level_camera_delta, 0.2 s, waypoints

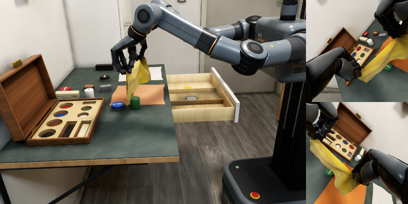R -81 287 1103, 0 100 0, -100 0 1, 0, tips 17 34 122, 23 46 123, 6 45 123, -13 48 121. L -112 287 937, 0 100 0, 94 0 -35, 0, tips 16 -35 124, 24 -49 125, 6 -48 125, -13 -47 121. Base. Camera 1296, -2 41 91, 100 4 0

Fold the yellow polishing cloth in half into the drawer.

R500500501t503523491i499487494m500495497r500500500 L499500501500500500501t504470487i499517492m500509495r500499500 B500500438
